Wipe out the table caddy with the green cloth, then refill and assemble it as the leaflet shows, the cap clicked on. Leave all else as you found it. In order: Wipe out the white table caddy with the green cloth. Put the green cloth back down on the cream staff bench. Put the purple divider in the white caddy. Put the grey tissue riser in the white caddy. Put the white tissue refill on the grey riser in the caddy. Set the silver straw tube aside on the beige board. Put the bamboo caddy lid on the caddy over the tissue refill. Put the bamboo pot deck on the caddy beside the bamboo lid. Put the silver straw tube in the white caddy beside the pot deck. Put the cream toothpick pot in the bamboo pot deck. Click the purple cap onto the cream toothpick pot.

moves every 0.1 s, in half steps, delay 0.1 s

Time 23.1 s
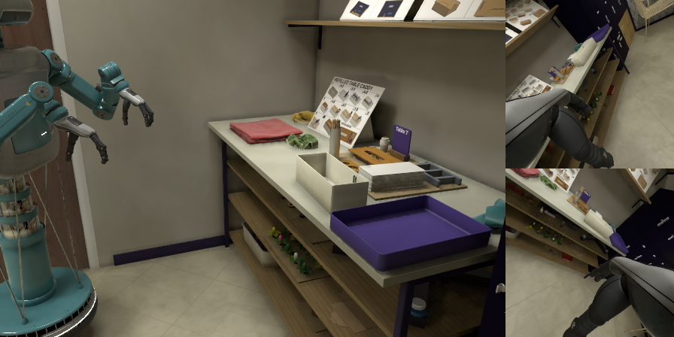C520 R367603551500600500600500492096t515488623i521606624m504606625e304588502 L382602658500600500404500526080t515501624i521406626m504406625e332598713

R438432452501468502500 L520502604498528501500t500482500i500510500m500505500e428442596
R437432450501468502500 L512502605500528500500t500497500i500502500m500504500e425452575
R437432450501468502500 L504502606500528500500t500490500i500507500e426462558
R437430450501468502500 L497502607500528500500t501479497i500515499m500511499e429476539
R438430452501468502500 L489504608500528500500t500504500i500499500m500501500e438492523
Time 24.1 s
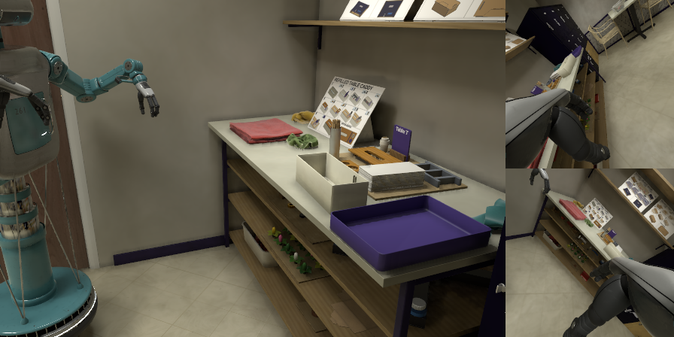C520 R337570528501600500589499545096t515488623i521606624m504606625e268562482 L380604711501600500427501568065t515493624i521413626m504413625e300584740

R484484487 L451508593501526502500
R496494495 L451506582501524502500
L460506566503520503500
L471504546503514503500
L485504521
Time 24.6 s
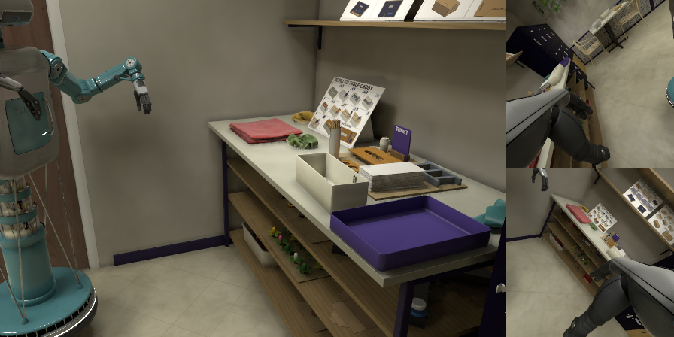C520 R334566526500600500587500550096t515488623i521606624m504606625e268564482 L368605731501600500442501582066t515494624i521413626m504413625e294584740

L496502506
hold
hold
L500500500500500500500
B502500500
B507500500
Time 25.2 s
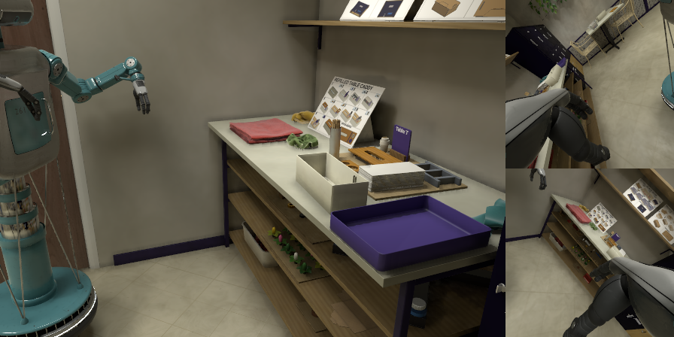C520 R334566525500600500587500549096t515488623i521606624m504606625e268564482 L367605733500600500444500583066t515494624i521413626m504413625e294584740

B513500500
B520500500
B526500500
B531501501
B536501501
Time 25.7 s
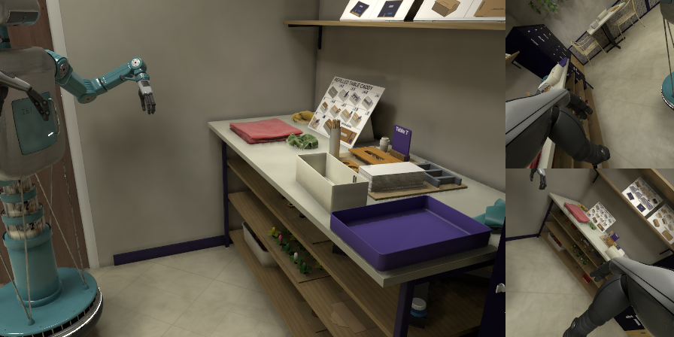C520 R342566524500600500587500549096t515488623i521606624m504606625e276564480 L375605732500600500444500583066t515494624i521413626m504413625e302584738

B541501500
B546500500
B551500500
B555501501
B559501501
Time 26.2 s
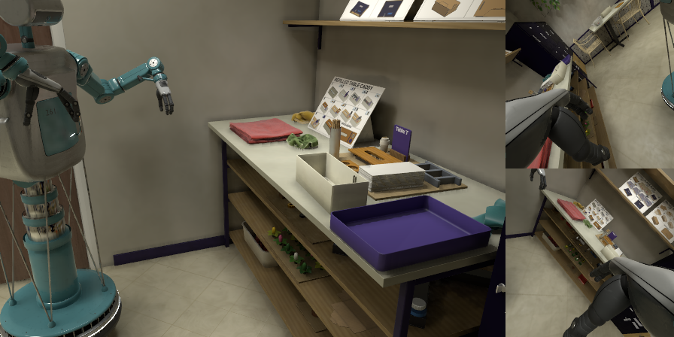C520 R365566520500600500587500550096t515488623i521606624m504606625e300564477 L398605728500600500444500583066t515494624i521413626m504413625e325584734

B562501501
B565501500
B568501500
B570500501
B571501501
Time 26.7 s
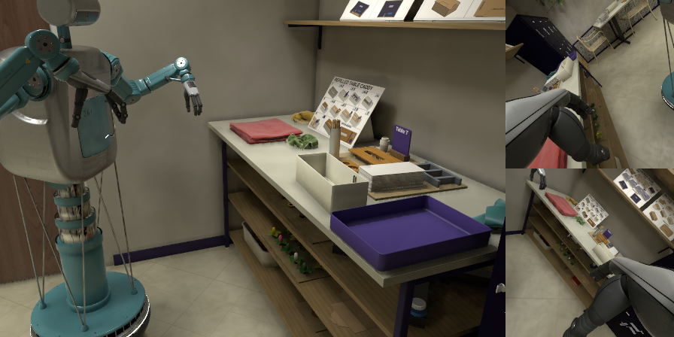C520 R400566515500600500587500550096t515488623i521606624m504606625e334564471 L433605722500600500443500582066t515494624i521413626m504413625e359584729

B572501501
B572501501
B573501501
B573501500
B572501500
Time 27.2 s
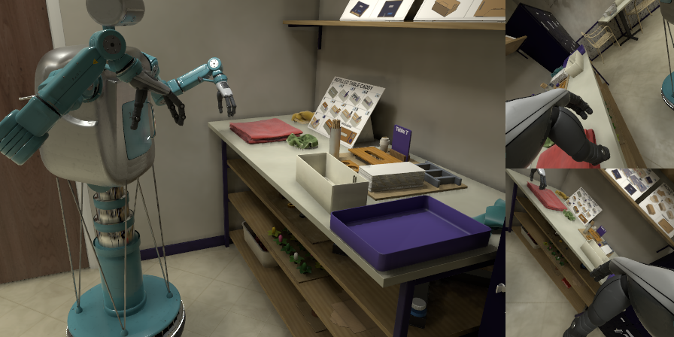C520 R440566509500600500587500550096t515488623i521606624m504606625e374564464 L471605716500600500443500582066t515494624i521413626m504413625e398584723

B570501501
B568501501
B565500501
B563500501
B560501500
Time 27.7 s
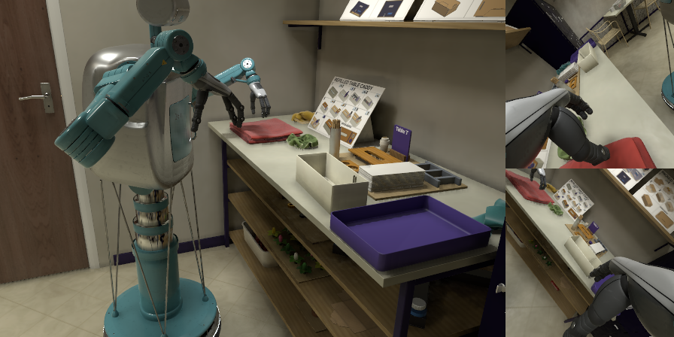C520 R478567503500600500586500550096t515488623i521606624m504606625e412564458 L509605710500600500443500582066t515494624i521413626m504413625e435584716

B556501500
B551501501
B547501501
B543500500
B538500500
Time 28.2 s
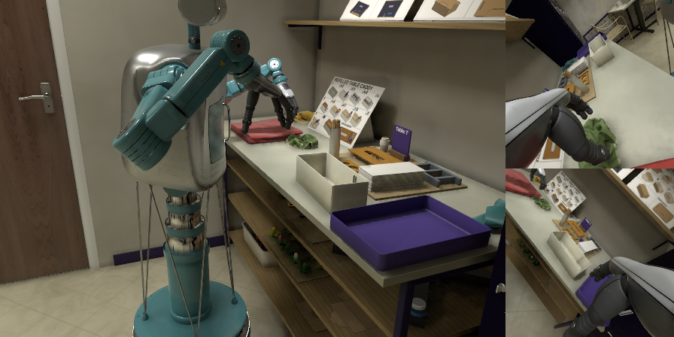C520 R507567498500600500586500551096t515488623i521606624m504606625e442564454 L538605706500600500443500582066t515494624i521413626m504413625e464584712

B532500500
B526501500
B521501500
B515500501
B509500501
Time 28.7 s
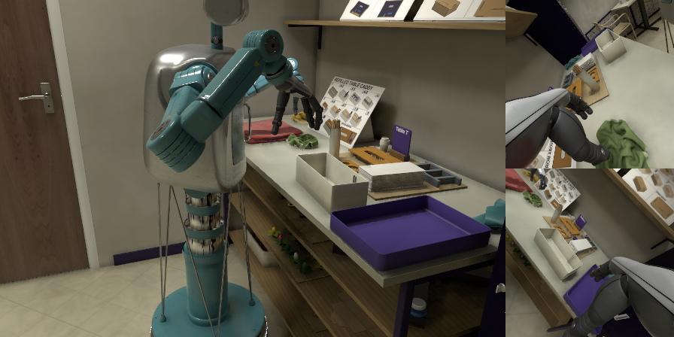C520 R524567495500600500586500551096t515488623i521606624m504606625e459564451 L555605703500600500443500582066t515494624i521413626m504413625e481584709

hold
hold
hold
hold
hold
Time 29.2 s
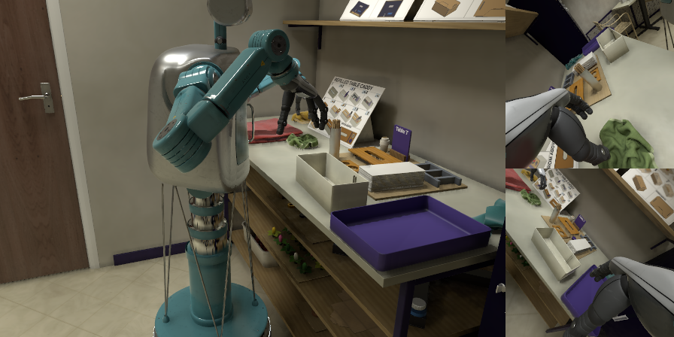C520 R526566495500600500586500551096t515488623i521606624m504606625e461564451 L557605703500600500443500582066t515494624i521413626m504413625e483584709

hold
L500504500
L500526506500502500500
L500554511500504500500
L498578516500504500500
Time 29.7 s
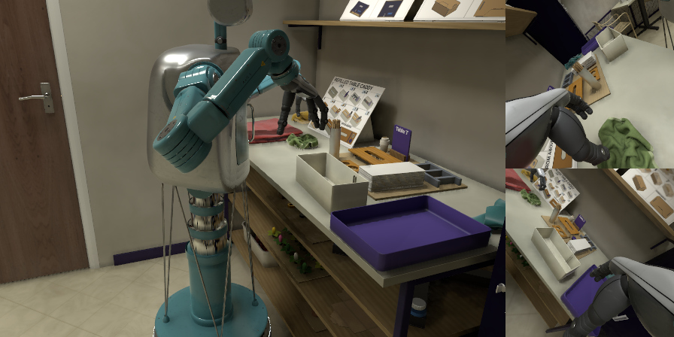C520 R526567495500600500586500551096t515488623i521606624m504606625e461564451 L557609704500600500443500582066t515494624i521413626m504413625e483585709

L499590518500506500500
L499590513
L500582506
L499564503
L498548501
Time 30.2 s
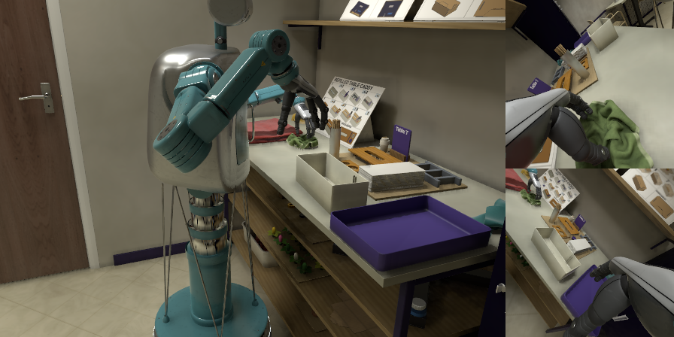C520 R526567495500600500586500551096t515488623i521606624m504606625e461564451 L557631707500600500446500584066t515494624i521413626m504413625e482590705

L500538500
L500532500
L500520500
L500508500
hold
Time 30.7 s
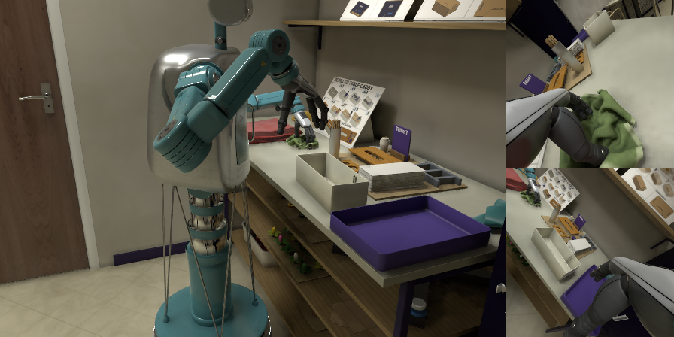C520 R526566495500600500586500551096t515488623i521606624m504606625e461564451 L557638707500600500446500584066t515494624i521413626m504413625e482593703

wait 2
Lt500494500i500504500m500505500
hold
Li500504500m500505500
Lt500494500i500504500m500505500
Li500504500m500505500
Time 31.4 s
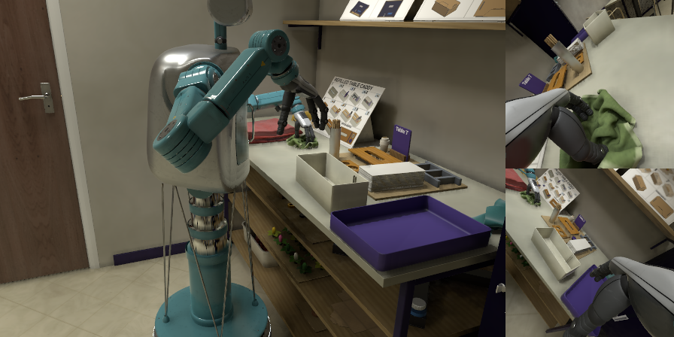C520 R526567495500600500586500551096t515488623i521606624m504606625e461564451 L557638707500600500446500584059t515491624i521416626m504417625e482593703

Lt500495500i500505500m500505500
Lt500495500i500505500m500505500
Li500505500m500505500
Lt501495500i500506500m500505500
Lt501495500i500506500m500505500
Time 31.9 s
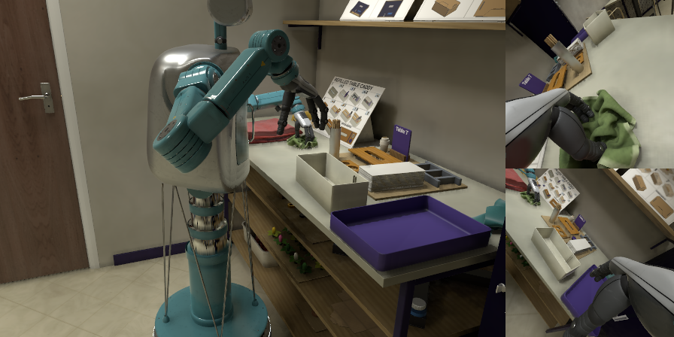C520 R526567495500600500586500551096t515488623i521606624m504606625e461564451 L557638707500600500446500584048t514487624i521423626m504425625e482593703

Li500506500m500505500
Lt500495500i500506500m500505500
Li500506500m500505500
Lt500495500i500506500m500505500
L500488500i500506500m500505500
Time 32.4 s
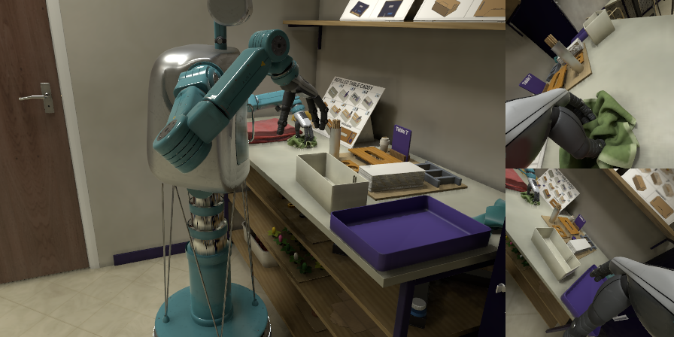C520 R526567495500600500586500551096t515488623i521606624m504606625e461564451 L557638707500600500446500584035t515482624i521432626m504432625e482593703

L500460500t500495500i500506500m500505500
L500426500t500496500i500506500m500505500
L500402500t500495501i500506500m500505500
L499388498t500495501i500507500m500505500
L500384494t500495500i500507500m500505500
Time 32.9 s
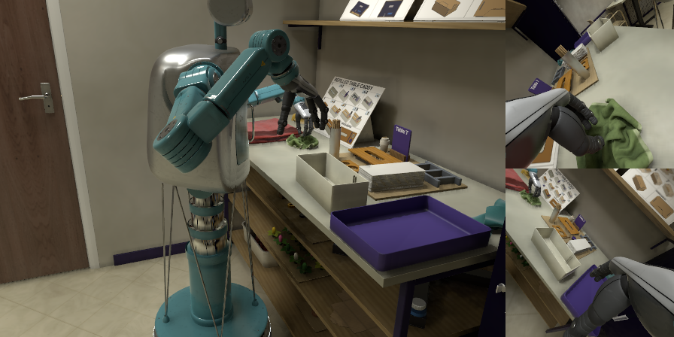C520 R526566495500600500586500551096t515488623i521606624m504606625e461564451 L557625707500600500446500584021t515476624i521441626m504440625e482589706

L497392475t500493500i500507500m500505500
L493406449500504500500t500493499m500505499
L488430421498506501500t500494500m500505500
L484458401498506501500t500494500m500504500
L481480389499506503500t500495500
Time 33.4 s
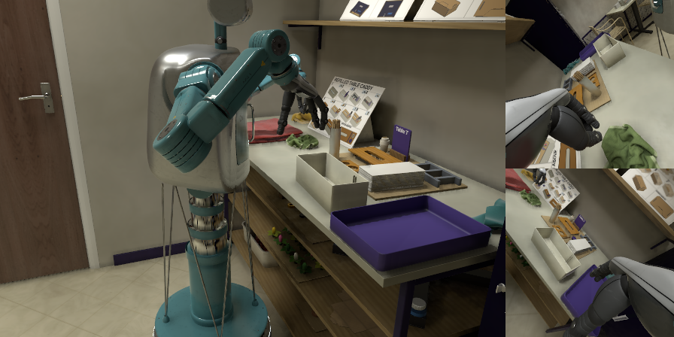C520 R526567495500600500586500551096t515488623i521606624m504606625e461564451 L555599697501600500448500585004t515467624i521449626m504447625e484583709

L482488385498508501500t500494500e499502498
L484490384498508501500t500494500
L483492382498508501500t500494500
L485492383497508499500t501493498i500505498m500502499
L489490382497508499500t502483493i499512495m500505497
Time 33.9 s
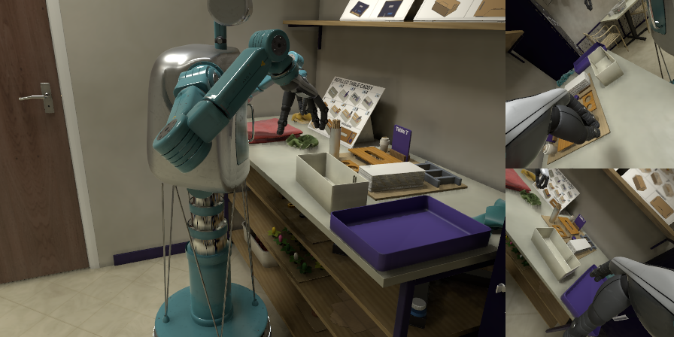C520 R526566495500600500586500551096t515488623i521606624m504606625e461564451 L551595668499600501453499588000t515460625i521449626m504450625e485583709

L494490382497506499500t503477489i498517492m500508496
L496490383497506499500t504469483i497521488m501510494
L498490399497506499500t505469482i497523487m501510494e565398521
L498494432i497522488e547392516
L502498456496502500500e530442505
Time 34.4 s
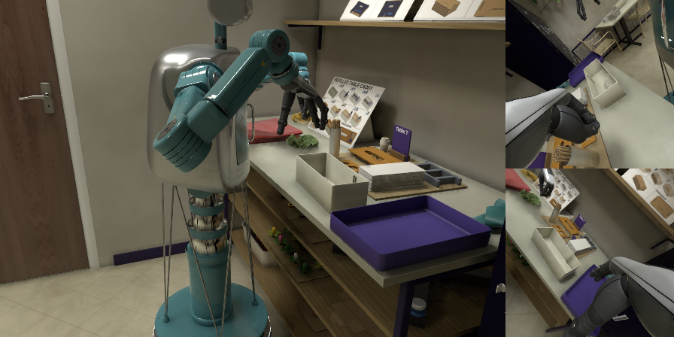C520 R526567495500600499586501551096t515488623i521606624m504606625e461564451 L549592639500600502459498591000t515455623i522450625m506452624e499566714

L503498464t505471484e533508487
L507496463496502500500e542544477
L504498462498502501500e546550471
L503498460500502500500e550550465
L506494435500504500500
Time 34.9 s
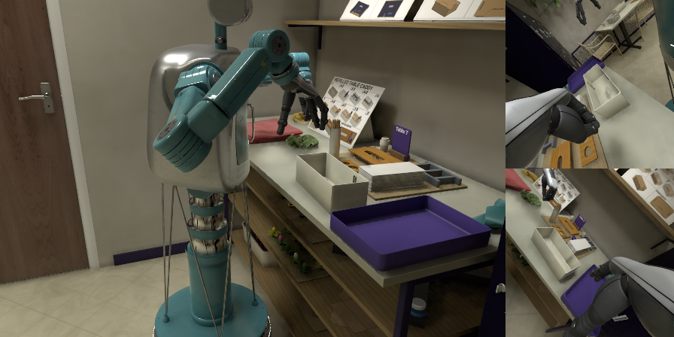C520 R526567495500600500586501551096t515488623i521606624m504606625e461564451 L549592628500600500460500592000t515454623i521449625m506452624e509565711

L511490403500506500500
L514490384500506500500
L517490381500506500500
L518488385499506498500
L523488385499508498500
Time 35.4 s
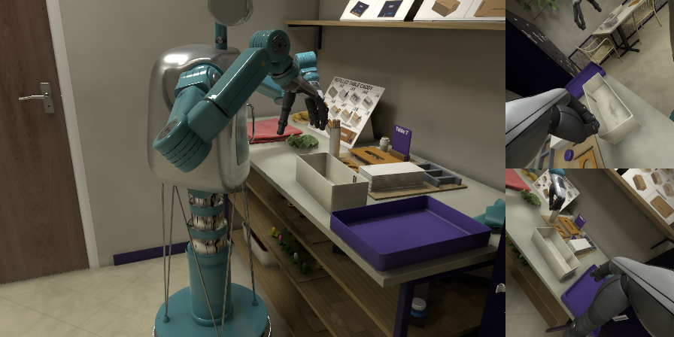C520 R526567495500600499586501551096t515488623i521606624m504606625e461563451 L552590604499600500464499593000t515454623i521449625m506452624e535579687

L525490384499508498500
L526492386497506499500
L526490386497506499500
L526490386498506501500
L526492388498506501500
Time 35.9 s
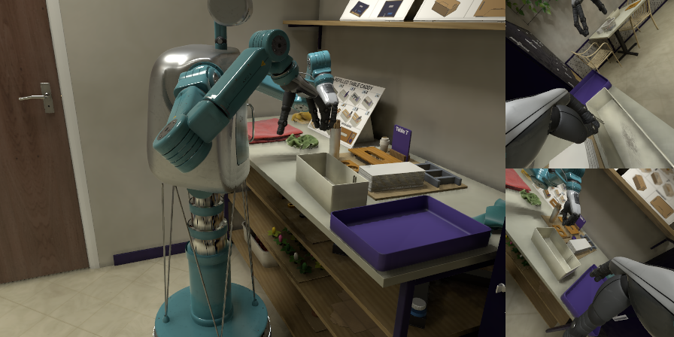C520 R526566495500600499586501551096t515488623i521606624m504606625e461563451 L558587575500600501470499595000t515454623i521449625m506452624e550578657

L524498393497506499500
L519516423
L511534459
L506532487
L503516497
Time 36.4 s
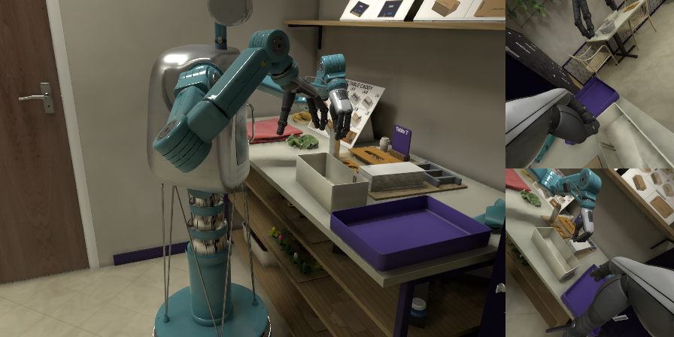C520 R526567495500600500586500551096t515488623i521606624m504606625e461564451 L563589552500600501474499597000t515454623i521449625m506452624e552575638

hold
hold
hold
L494506528t504472485
L487510559500498500500t503484492i498512494m498502498
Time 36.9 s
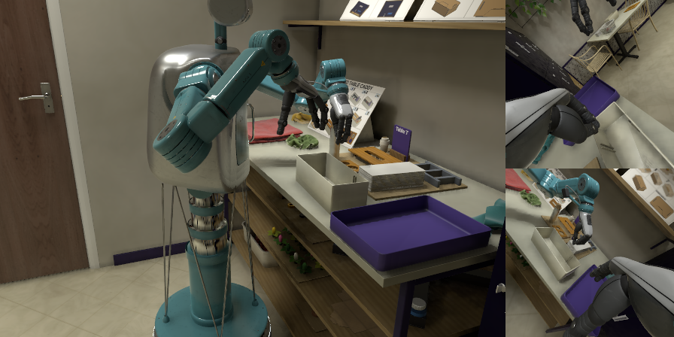C520 R526567495500600500586500551096t515488623i521606624m504606625e461564451 L564591552500600500474500597000t515454623i521449625m506452624e552577638

L481514587500496500500t500512501i500486501m499482502
L478516601500496500500t500533502i501467501m499468502
L476520611501496502500t501537503i501466501m499467502
L476520613501494502500t500530501i500475499
L476520613501494502500m499488499
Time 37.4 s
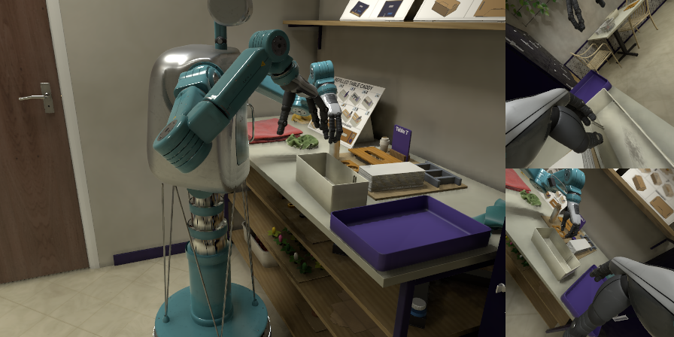C520 R526567495500600500586500551096t515488623i521606624m504606625e461564451 L559595573500600500471500596040t515479625i522423627m505425626e547583659

L476520613501494502500m500494499
L479520614503496501500
L482520615503496501500
L483520614501494502500
L486522616500494500500
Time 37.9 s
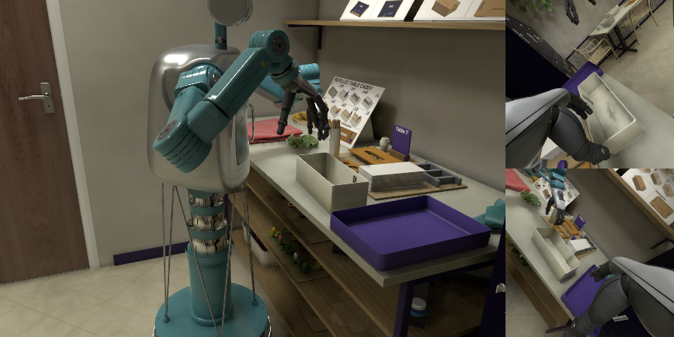C520 R526567495500600500586500551096t515488623i521606624m504606625e461564451 L553600603500600500467500594065t515493624i521413625m504413625e531582689

L489522617500494500500
L492520613501494502500
L494520608
L498518602503496501500e430316535
L501518605502496499500e443334508
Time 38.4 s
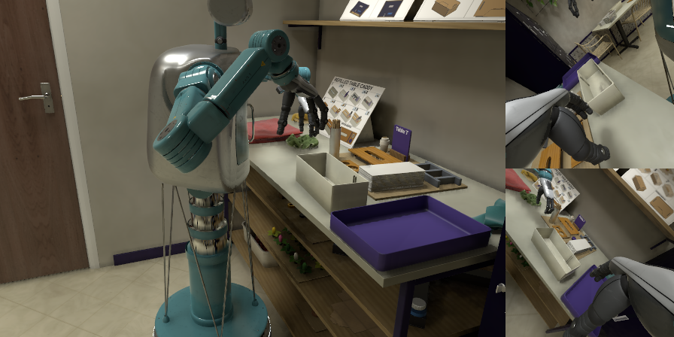C520 R526566495500600500586500551096t515488623i521606624m504606625e461564451 L549605632499600499462500593066t515493624i521413625m504413625e504554715

L506518612500492500500e447380496
L506518618499492498500e447430496
L508522617500494500500e454470499
L512520616502494499500e462494502
L511520614e471504503
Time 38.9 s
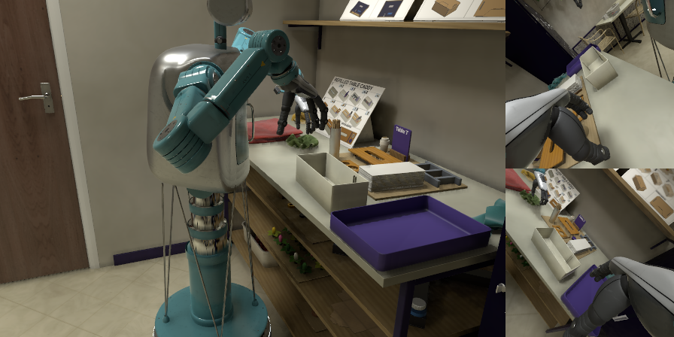C520 R526567495500600500586500551096t515488623i521606624m504606625e461564451 L550610661500600499457500590066t515493624i521413625m504413625e490527716

L513520613500496500500
L515522613500494500500
L517522612502494499500
L516522610503494501500
L514518594
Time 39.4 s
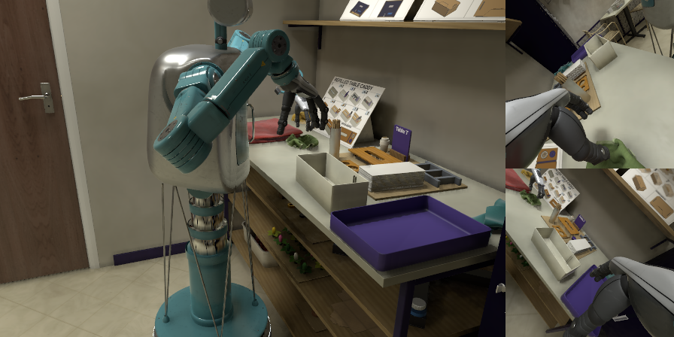C520 R526567495500600500586500551096t515488623i521606624m504606625e461564451 L554616691500600499452501588066t515493624i521413625m504413625e485531717

L512514573
L507508545502498499500
L504504520
hold
hold
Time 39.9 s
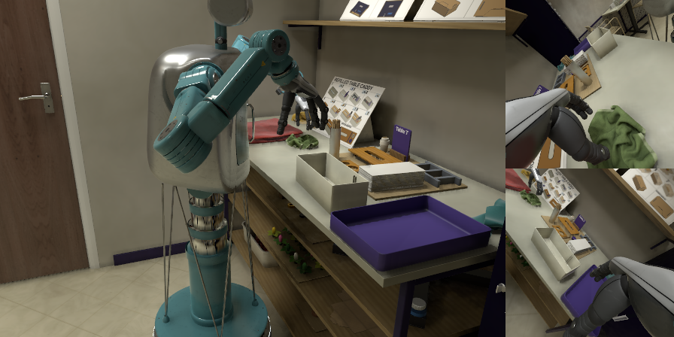C520 R526566495500600500586500551096t515488623i521606624m504606625e461564451 L557619707500600500450500587066t515493624i521413625m504413625e488535718

L491518495
L486538493500498500500
L488556492
L494562496
L497554499
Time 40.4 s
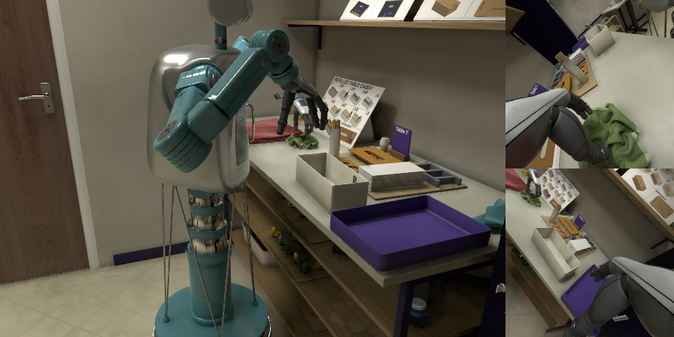C520 R526566495500600500586500551096t515488623i521606624m504606625e461564451 L555626706500600500449500586066t515493624i521413625m504413625e489537718

L498540501
L500530500
L499526498
L500524500
L500522500
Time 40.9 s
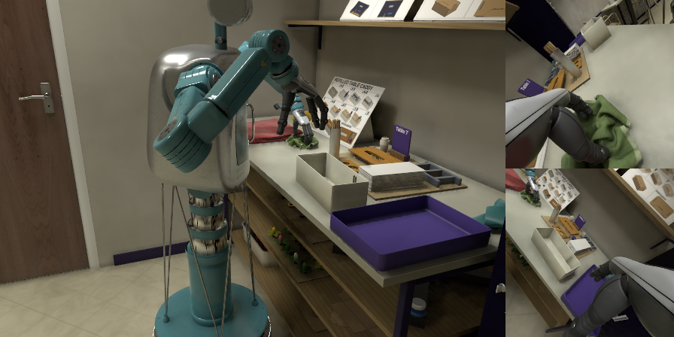C520 R526566495500600500586500551096t515488623i521606624m504606625e461564451 L554636706500600500449500586066t515493624i521413625m504413625e492542718

L500514500
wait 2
L500508500t500496500i500503500m500503501
Lt500494500i500505500m500505500
L498510501
Li500505500m500505500
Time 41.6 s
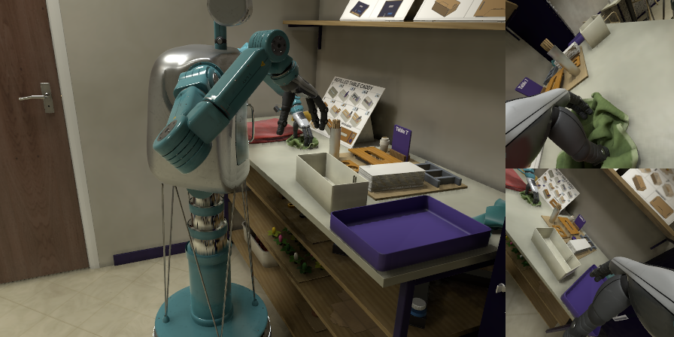C520 R526567495500600500586500551096t515488623i521606624m504606625e461564451 L554638705500600500449500586063t515493624i521415625m504415625e493544718

Lt501495500i500505500m500505500
Lt501495500i500505500
Lt501495500i500505500m500504500
Lt501495500i500505500m500504500
Lt500494500i500505500m500504500
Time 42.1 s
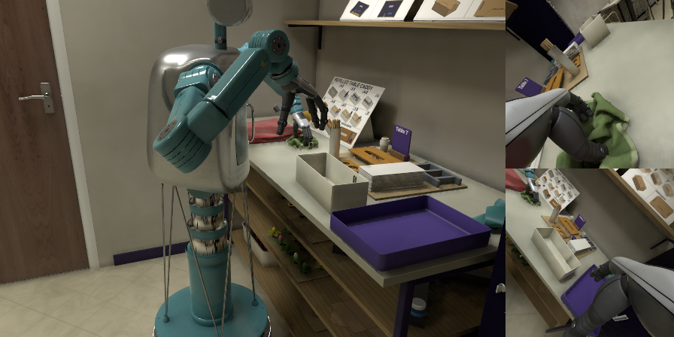C520 R526567495500600500586500551096t515488623i521606624m504606625e461564451 L554638706500600500449500586055t515490624i521420625m504421625e493544718

Li500505500m500504500
Lt500495500i500505500m500504500
Lt501495500i500505500m500504500
Lt501495500i500505500m500504500
L500506500t501495500i500505500m500504500
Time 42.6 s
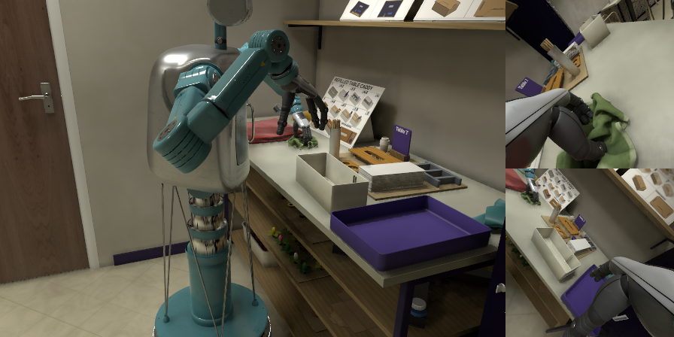C520 R526567495500600500586500551096t515488623i521606624m504606625e461564451 L554638706500600500449500586045t514486624i521425625m505427625e493544718

L500492500t501495500i500505500m500504500
L498472501t501495500i500505500m500504500
L500444500t500495500i500505500m500504500
L500422500t500496500i500505500m500504500
L500410500t500496500i500505500m500504500
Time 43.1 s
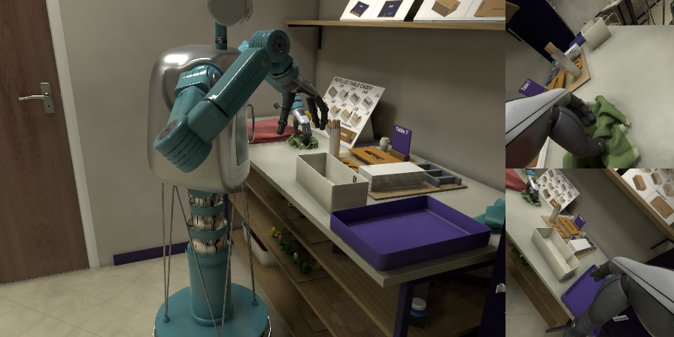C520 R526566495500600500586500551096t515488623i521606624m504606625e461564451 L554633706500600500449500586032t515480624i521432625m505433625e491540718

L500410500t500496500i500505500m500504500
L500422500t500496500i500505500m500504500
L500440500t500496500i500505500m500504500
L500466500t500496500i500505500m500504500
Lt500496500i500505500m499504500
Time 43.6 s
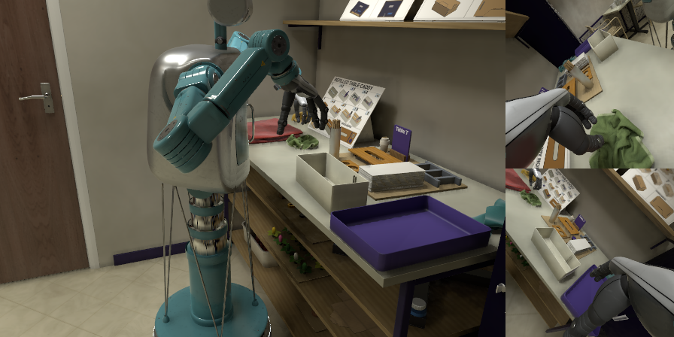C520 R526566495500600500586500551096t515488623i521606624m504606625e461564451 L554612706500600500449500586020t515474624i521439625m505439625e484531717

Lt500496500i500505500m499504500
Lt500495500i500505500m500504500
Lt500495500i500506500m500504500
Lt500495500m500504500
Lt500495500m500504500
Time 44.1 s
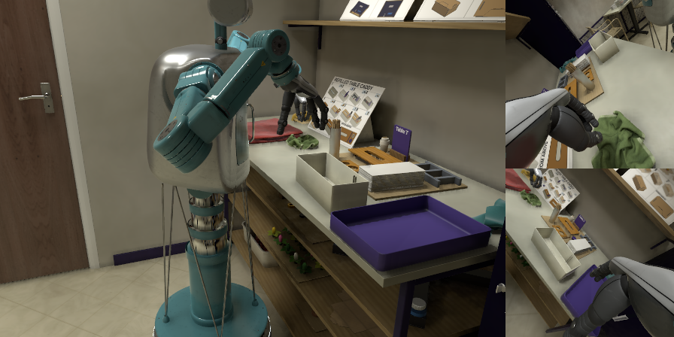C520 R526566495500600500586500551096t515488623i521606624m504606625e461564451 L554611706500600500449500586007t516468624i521447626m504445625e483530717

L500504500t500499500i500494499m500494500
L500522500t499506500i500486500m500487500
L500542500t499513500i500481500m500483500
L502556499t500517500i500480500m500482500
L500560500t500519500i500480500m500483500
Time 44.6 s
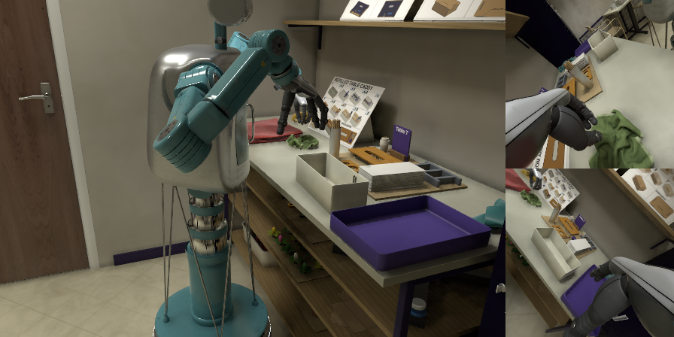C520 R526566495500600500586500551096t515488623i521606624m504606625e461564451 L554615706500600500449500586018t515470624i521438625m504436625e485532717

L500558500t500518500i500481500m500482500
L500554500t500513500
L500550500
L500546500
L500538500
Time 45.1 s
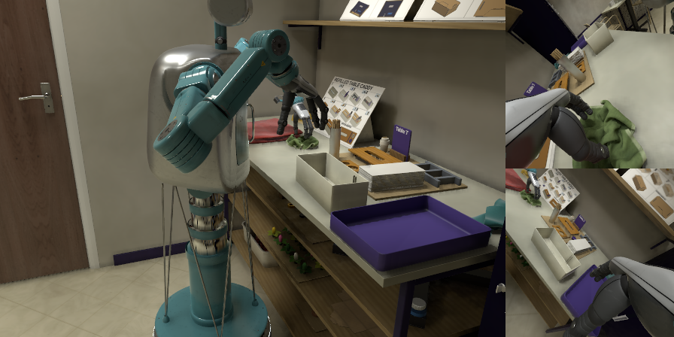C520 R526566495500600500586500551096t515488623i521606624m504606625e461564451 L554630706500600500449500586064t515493624i521413626m504414625e490539718

L500530500
L500524500
L500522500
L500514500
L500506500
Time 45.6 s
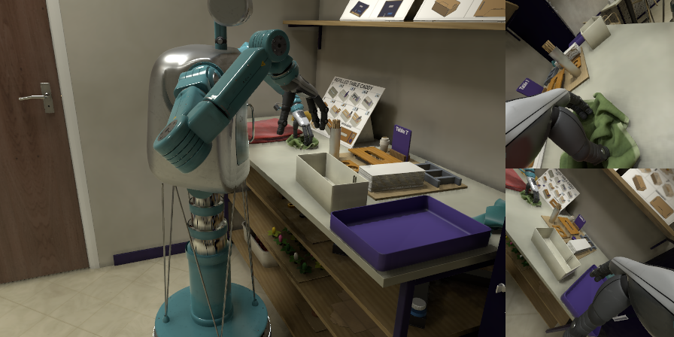C520 R526566495500600500586500551096t515488623i521606624m504606625e461564451 L554637706500600500449500586065t515494624i521413626m504413625e493543718

hold
hold
Lt500494500i500504500m500505500
hold
Li500504500
Lt500495500i500505500m500505500
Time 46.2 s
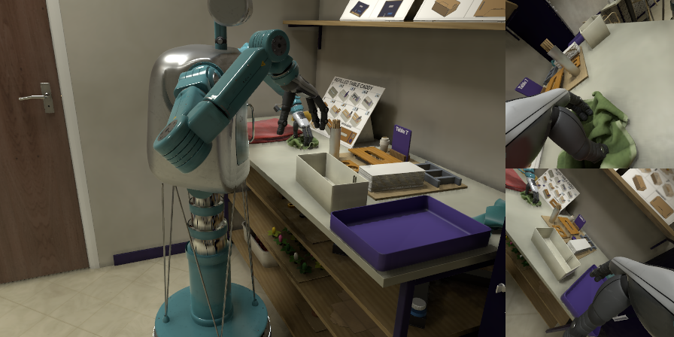C520 R526567495500600500586500551096t515488623i521606624m504606625e461564451 L554638706500600500449500586058t515489624i521416625m504417625e493544718

Lm500505500
Lt500496500i500505500
Lt500496500i500505500m500504500
Lt500496500i500505500m500505500
Lt500496500i501505500
